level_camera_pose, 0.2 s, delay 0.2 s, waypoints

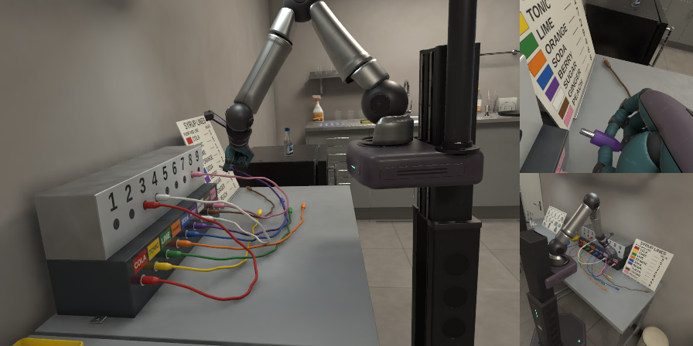R -119 254 1215, -40 91 14, 34 0 94, 2, tips 17 34 105, 18 58 107, 6 45 63, -10 42 56, -22 41 51. Base. Camera 416, -1 21 98, 100 7 0
R470563554460591514534500594002t500500500i500500500m500500500r500500500l500500500 B500500500

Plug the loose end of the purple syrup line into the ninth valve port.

R456565552457590509522500598000t502516491i504483490l501499501
